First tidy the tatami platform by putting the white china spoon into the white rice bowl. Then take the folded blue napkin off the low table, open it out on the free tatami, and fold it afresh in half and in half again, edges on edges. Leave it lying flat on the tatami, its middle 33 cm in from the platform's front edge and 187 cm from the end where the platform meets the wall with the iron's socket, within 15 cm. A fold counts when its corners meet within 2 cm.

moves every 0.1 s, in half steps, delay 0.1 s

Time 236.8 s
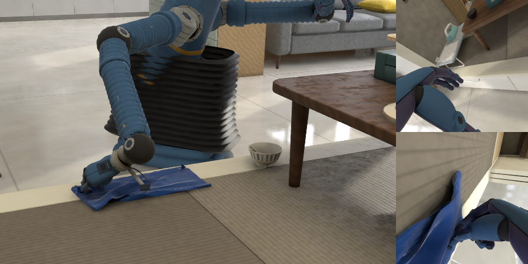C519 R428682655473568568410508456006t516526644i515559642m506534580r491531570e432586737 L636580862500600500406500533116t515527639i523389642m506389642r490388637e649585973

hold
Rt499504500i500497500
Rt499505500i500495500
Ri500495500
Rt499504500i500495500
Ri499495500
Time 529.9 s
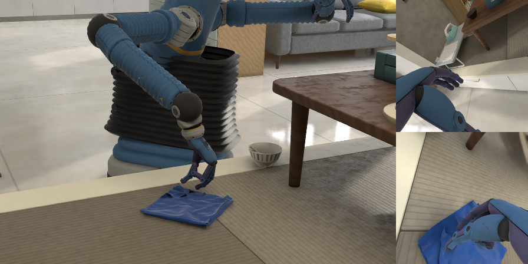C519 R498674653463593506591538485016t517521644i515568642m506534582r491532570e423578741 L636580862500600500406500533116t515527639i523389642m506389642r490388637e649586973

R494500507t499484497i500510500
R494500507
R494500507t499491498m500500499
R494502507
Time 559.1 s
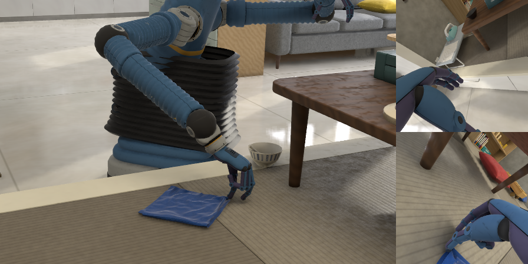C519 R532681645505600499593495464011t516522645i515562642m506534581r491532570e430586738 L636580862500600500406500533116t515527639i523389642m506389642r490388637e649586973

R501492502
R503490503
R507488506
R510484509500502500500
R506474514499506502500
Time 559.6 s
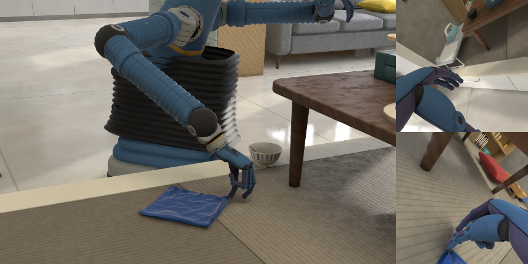C519 R533680646505600499593495464011t516522645i515562642m506534581r491532570e429585738 L636580862500600500406500533116t515527639i523389642m506389642r490388637e649586973

R501466519501510504500
R498462520503510505500
R498464520503510505500
R497472516501510504500
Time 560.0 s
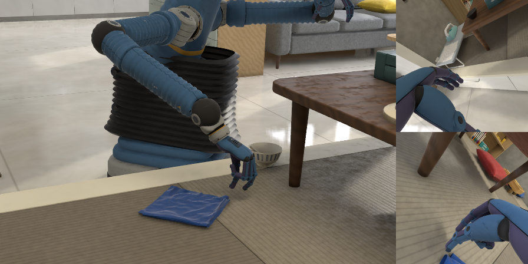C519 R533674650502600499591498458011t516522645i515562642m506534581r491532570e427583739 L636580862500600500406500533116t515527639i523389642m506389642r490388637e649586973

R498480512501506502500
Rt499499499m500501500
hold
R499494502
hold
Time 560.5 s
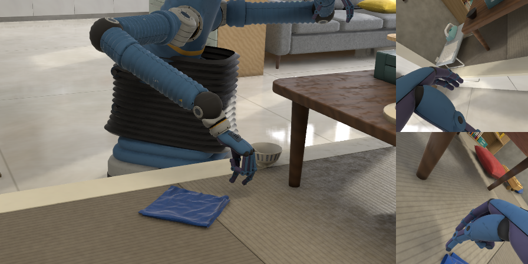C519 R533671651500600500589500454009t517523644i515562642m506534581r491532570e425580740 L636580862500600500406500533116t515527639i523389642m506389642r490388637e649586973

hold
R498496499500506500500t498495499i500502500
R497496497500512500500t499491499i501506500
R494496492500522500500t499488498i501509500e505508497
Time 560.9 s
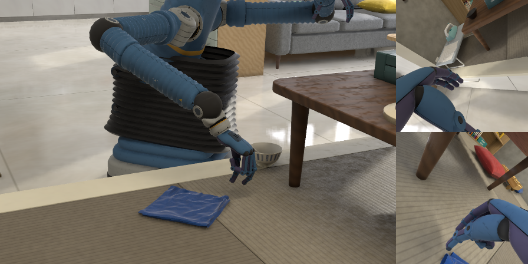C519 R533671651500600500588500453009t517524644i515562642m506534581r491532570e425580740 L636580862500600500406500533116t515527639i523389642m506389642r490388637e649586973

R491498487498530499500t499485498i500510500m500500501
R488498484498534499500t499484498i500510500
R486498485498536499500t499483497i500510500
R488498486498536499500t499484497i500510500
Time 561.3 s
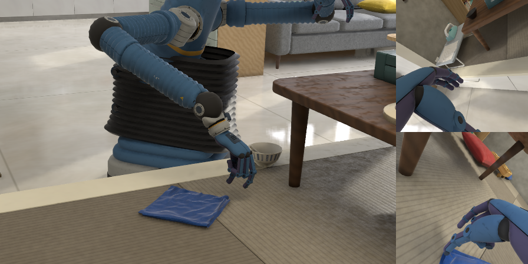C519 R531672649501600500577500437026t517513644i515574642m506534582r491532570e425580740 L636580862500600500406500533116t515527639i523389642m506389642r490388637e649586973

R489500486499536502500t499485497i500511500m500501499
R490498484499536502500t499485497i500511500
R490496484498536499500t499487500i500511500m500500499
R488498486498536499500t500493500i500508500
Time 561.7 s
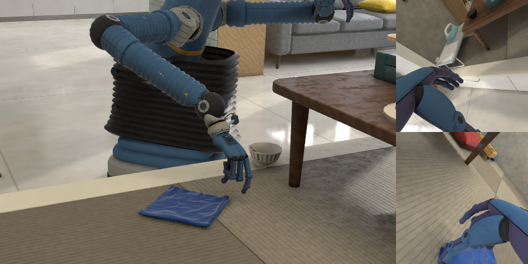C519 R529672645500600500558500419051t516496642i515588642m506535581r491532570e426578740 L636580862500600500406500533116t515527639i523389642m506389642r490388637e649586973

R488500486498536499500t500498501m500500499
R488498484500536500500t499496499
R490498484499534502500
R489498486498534501500
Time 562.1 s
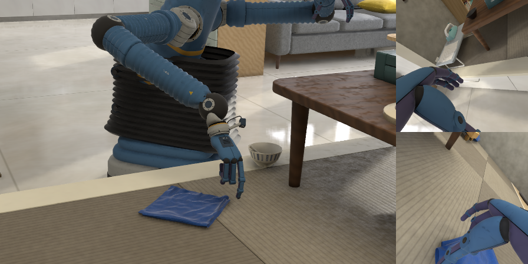C519 R527673642501600499535499406062t516489643i515596642m506535581r491532570e427579739 L636580862500600500406500533116t515527639i523389642m506389642r490388637e649586973

R489500486498536501500
R488498486498536499500
R489498486500536500500t500499498
R489498486499536502500t500500499
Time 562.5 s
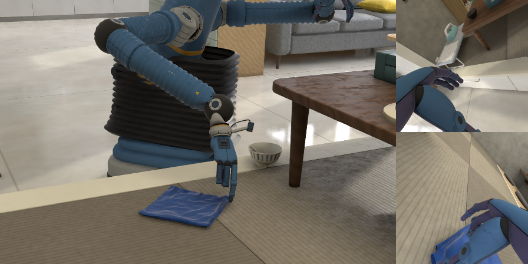C519 R524674638500600499510498400064t515486642i515596642m506535580r491532570e430581738 L636580862500600500406500533116t515527639i523389642m506389642r490388637e649586973

R490500484499534502500
R488500484498534499500
R489498486498536499500
R488498486499536502500
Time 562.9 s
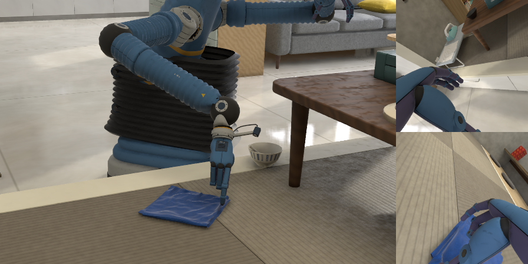C519 R522675635500600498484499401064t515486641i515596642m506535580r491532570e434585736 L636580862500600500406500533116t515527639i523389642m506389642r490388637e649586973

R490498484499536502500
R490500484499536502500
R489498486498534499500
R490498491498524499500
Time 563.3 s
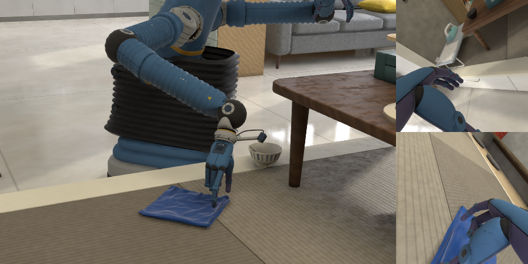C519 R520675631499600498458498409064t515486641i515596642m506535580r491532570e439589734 L636580862500600500406500533116t515527639i523389642m506389642r490388637e649586973

R493496494499516502500
hold
R500496500
hold
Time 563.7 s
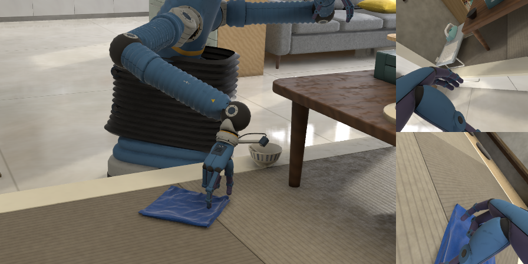C519 R519676630499600498447498415064t515486641i515596642m506535580r491532570e442592733 L636580862500600500406500533116t515527639i523389642m506389642r490388637e649586973

hold
hold
R499498502
R499504502
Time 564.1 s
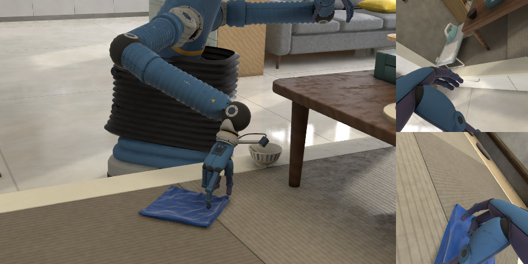C519 R519676629499600498447498415064t515486641i515596642m506535580r491532570e442592733 L636580862500600500406500533116t515527639i523389642m506389642r490388637e649586973

R499512502498500499500
R501518504498500501500
R501520504498500501500
R501518502498500501500
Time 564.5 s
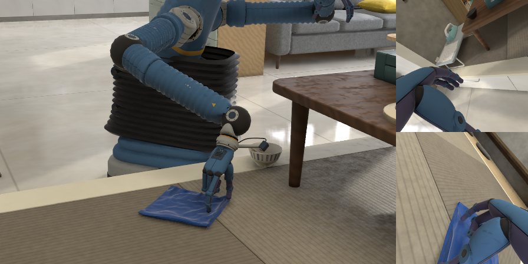C519 R519680630498600497447497415064t515486641i515596642m506535580r491532570e443592733 L636580862500600500406500533116t515527639i523389642m506389642r490388637e649586973

R499512502
R501506502498500501500
R499500502
hold
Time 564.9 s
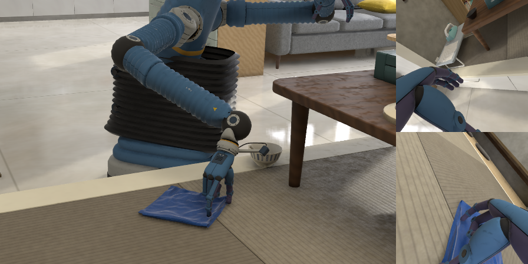C519 R519682630497600496447495415064t515486641i515596642m506535580r491532570e444594733 L636580862500600500406500533116t515527639i523389642m506389642r490388637e649586973

hold
hold
R499502502500500500500
hold
R499502502500500500500t500501501
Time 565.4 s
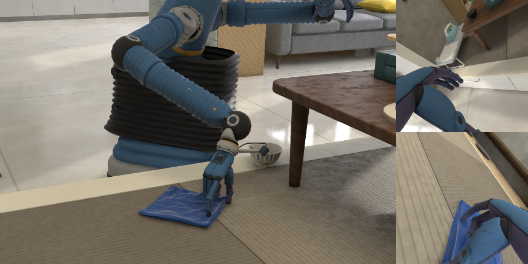C519 R519682630498600497447496415065t515486641i515596642m506535580r491532570e444594733 L636580862500600500406500533116t515527639i523389642m506389642r490388637e649586973

R499502502500500500500
hold
Rt500502500
Rt500501500i500499500
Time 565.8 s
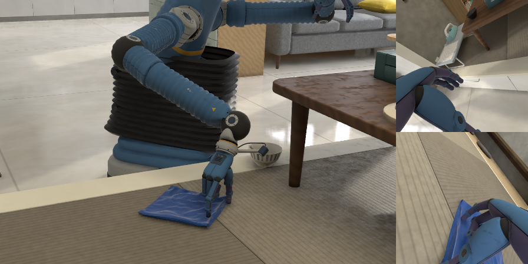C519 R519683629499600498446498416065t515486641i515596642m506535580r491532570e444594733 L636580862500600500406500533116t515527639i523389642m506389642r490388637e649586973

Rt500505501i500494500m500500498r500500499
Rt500508502i500490500m500500496r500500496
Ri508511500
Ri508514500
Ri506513499
